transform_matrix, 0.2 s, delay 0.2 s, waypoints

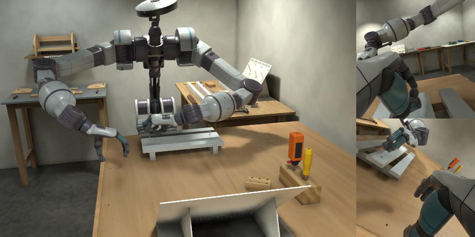R 739 -271 880, 0 20 -98, 0 98 20, 80, tips 22 7 153, 30 108 155, 6 108 155. L 542 -95 889, -37 -49 -79, -15 87 -47, 0, tips 24 -47 133, 28 -66 136, 9 -56 79. Base. Camera 2153 -198 1496, -94 15 -31, 16 99 -3
right matrix: -1.000 0.004 0.000 0.739 0.004 0.980 0.197 -0.271 0.001 0.197 -0.980 0.880; gripper: 0.080; thumb: 0.022 0.007 0.153; index: 0.030 0.108 0.155; middle: 0.006 0.108 0.155
left matrix: -0.915 -0.149 -0.375 0.542 0.059 0.869 -0.491 -0.095 0.399 -0.471 -0.786 0.889; gripper: 0.000; thumb: 0.024 -0.047 0.133; index: 0.028 -0.066 0.136; middle: 0.009 -0.056 0.079
base: 0.000 0.000 0.000

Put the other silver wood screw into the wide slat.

right matrix: -1.000 0.008 -0.002 0.740 0.007 0.980 0.200 -0.271 0.003 0.200 -0.980 0.880; gripper: 0.081; index: 0.030 0.108 0.154
left matrix: -0.915 -0.150 -0.375 0.542 0.059 0.869 -0.491 -0.093 0.400 -0.471 -0.786 0.885; thumb: 0.025 -0.050 0.132; index: 0.029 -0.061 0.132
